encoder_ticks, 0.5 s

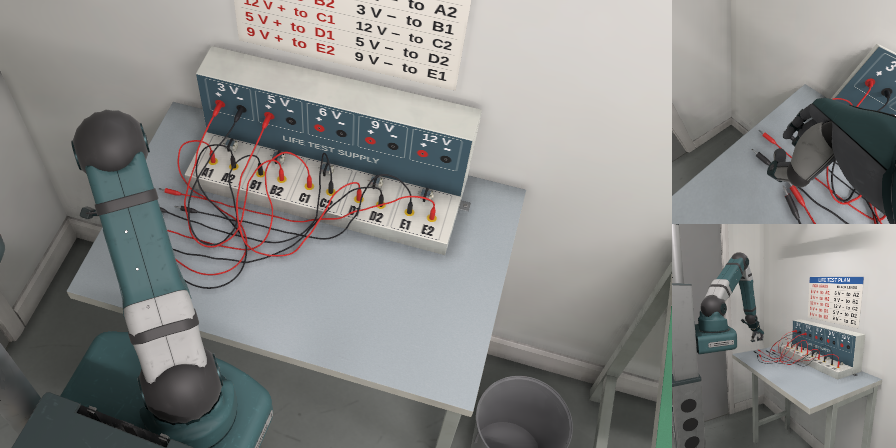R joints -40 42 122 -24 32, 435 358 88, -12 32 -94, 97 26 -4, 10, tips 17 29 106, 18 65 107, 6 43 74. Torso joints 706. Base. Camera -316 -374 1517, 52 20 -83, 36 -93 0
1591,2530,3440,1777,2417,10,17,29,106,18,65,107,6,43,74,706,0,0,2048

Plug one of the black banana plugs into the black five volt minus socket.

1572,2658,3396,1673,2375,10,17,29,106,18,65,107,6,44,74,706,0,0,2048
